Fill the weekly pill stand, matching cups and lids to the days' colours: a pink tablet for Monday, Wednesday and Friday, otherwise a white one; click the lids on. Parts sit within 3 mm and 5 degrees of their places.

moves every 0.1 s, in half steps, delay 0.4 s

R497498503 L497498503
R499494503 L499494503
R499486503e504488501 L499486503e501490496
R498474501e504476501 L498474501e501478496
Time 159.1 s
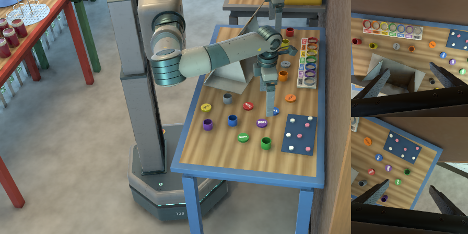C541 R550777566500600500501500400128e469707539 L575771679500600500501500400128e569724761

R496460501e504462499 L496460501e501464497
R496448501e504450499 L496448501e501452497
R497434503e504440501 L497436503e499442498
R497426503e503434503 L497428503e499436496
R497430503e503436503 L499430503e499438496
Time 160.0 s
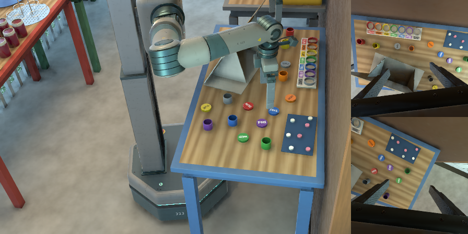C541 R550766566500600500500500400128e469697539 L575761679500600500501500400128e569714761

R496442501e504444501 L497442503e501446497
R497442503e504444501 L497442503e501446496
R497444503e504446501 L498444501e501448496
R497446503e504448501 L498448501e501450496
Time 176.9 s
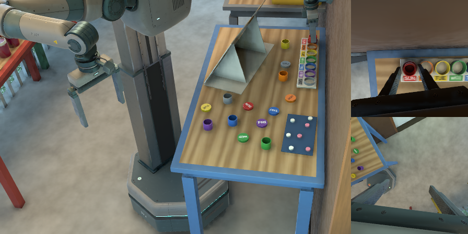C541 R418727514500600500426500433128e343657556 L634830738512599498487500401054e585699776

L436462421499482493500
L423476405498476491500
L417490395499472490500
L417498392499468490500
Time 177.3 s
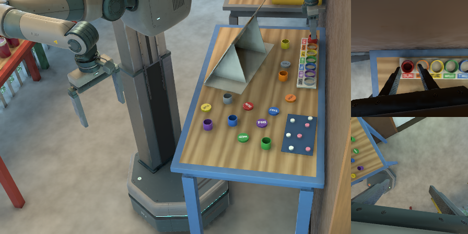C541 R418727514500600500426500433128e343657556 L634824736512599499488500401054e582697780

L421502397501462489500
L423502402500458487500
L427500407500456487500
L427500407501456486500e559546409
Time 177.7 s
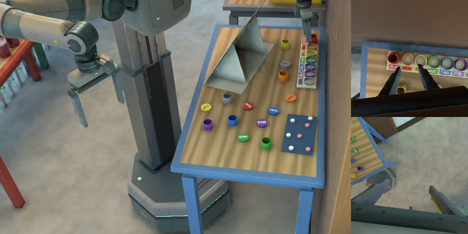C541 R418727514500600500426500433128e343657556 L622819722517599500500500400054e583697779

L425502404503460487500
L422504398504464489500
L417508395504470489500
L415514396504476489500
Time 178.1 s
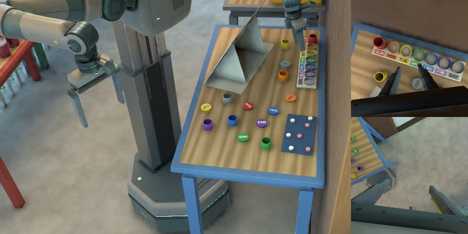C541 R418727514500600500426500433128e343657556 L610819705522597505522500402054e590703770

L422520407505482491500
L433526420504486492500e523568369
L455528444e511550402
L473526465
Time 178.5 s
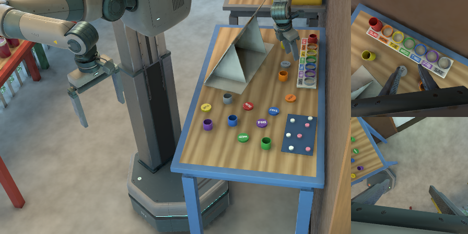C541 R418727514500600500426500433128e343657556 L598820689527596512541500409054e600712751

L487518485500498500500
hold
hold
hold
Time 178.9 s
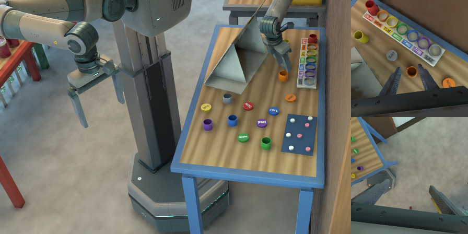C541 R418727514500600500426500433128e343657556 L587824675530594517549500413054e605723730

hold
L501514502
L501526502
L500536503
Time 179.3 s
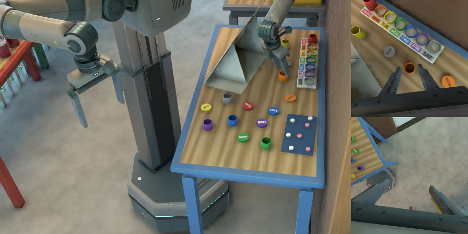C541 R418727514500600500426500433128e343657556 L586826673530594517550500413054e605725726

L498538504
L500530506
L500520506
hold
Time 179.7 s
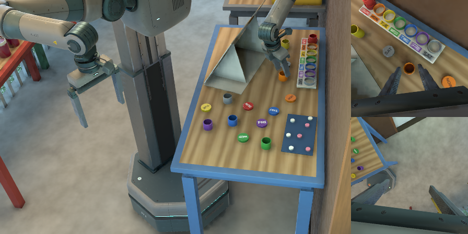C541 R417727514500600500426500433128e343657556 L586829673530594517550500413054e605726726

hold
hold
L500500503500500500475
hold
